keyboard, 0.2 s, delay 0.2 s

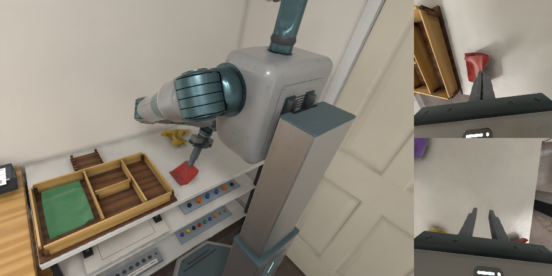R 137 747 1223, 3 97 -26, 29 -25 -92, 34. L 11 797 921, -30 93 -23, 74 38 56, 2. Base. Camera 855, 7 56 83, 99 -12 0

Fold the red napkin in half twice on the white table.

L> d7 f10 w4 i2 l2 x2
